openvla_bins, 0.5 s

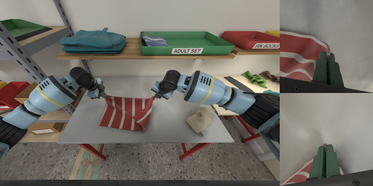R 110 20 608, -15 37 92, 84 53 -8, 3. L -232 17 610, 18 45 88, 0 -89 46, 3. Base. Head 0 46. Camera 1299, 0 -70 -72

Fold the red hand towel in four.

126 132 151 137 111 72 13 128 132 151 123 126 128 4 128 128 128 128 128
